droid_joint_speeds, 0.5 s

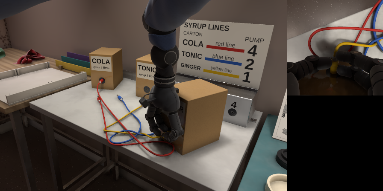R joints 115 36 -122 116 -66 7 78, 699 -182 898, 5 -1 -100, 3 100 0, 7, tips 0 -17 159, 15 10 161, -15 14 160. Torso joints 630. Base. Camera 312 -643 1295, 51 76 -40, 84 -55 2

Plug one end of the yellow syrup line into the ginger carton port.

[-0.01, 0.03, 0.00, 0.12, 0.04, -0.19, 0.08, 0.85, 0.000, -0.014, 0.002, 0.000, 0.020, 0.001, 0.000, 0.012, 0.001, 0.000, 0.000, 0.000, 0.000]
